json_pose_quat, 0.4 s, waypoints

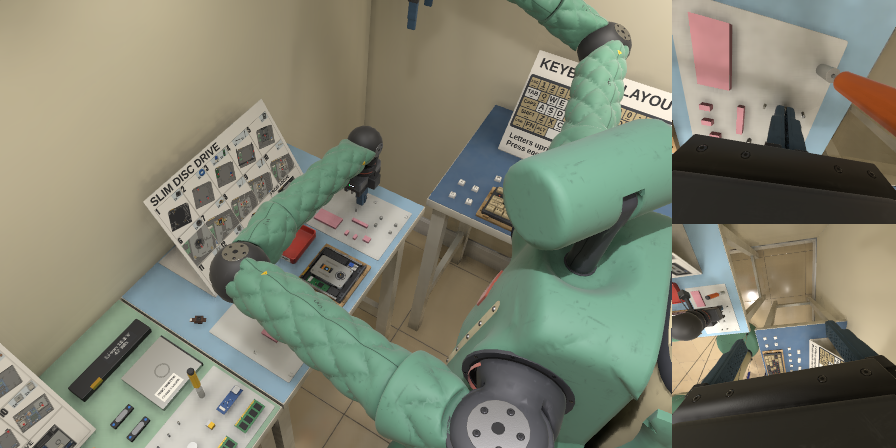R 543 -718 1225, 0 0 -100, 0 -100 0, 110. L 549 -411 827, 0 0 -100, -12 -99 0, 2. Camera 174 535 1978, 27 -57 -78, -90 -44 0
{"right": {"position": [0.543, -0.718, 1.225], "rotation": [0.000, -1.000, 0.000, 0.001], "gripper": 0.110}, "left": {"position": [0.549, -0.411, 0.827], "rotation": [0.000, -0.998, 0.058, 0.000], "gripper": 0.002}}

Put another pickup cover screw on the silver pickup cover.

{"right": {"position": [0.543, -0.718, 1.226]}, "left": {"position": [0.549, -0.410, 0.832], "rotation": [-0.001, -0.998, 0.064, -0.001], "gripper": 0.006}}
